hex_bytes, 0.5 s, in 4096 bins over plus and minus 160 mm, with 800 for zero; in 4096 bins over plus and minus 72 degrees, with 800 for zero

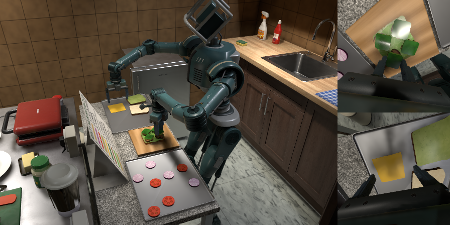R -317 852 1554, 0 100 0, 92 0 38, 104. L -50 842 1200, 0 100 0, 43 0 90, 38. Base. Camera 915, 0 52 85, 100 0 0

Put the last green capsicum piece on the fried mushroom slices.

8008008008008008000D080B80692780080080094A800800800
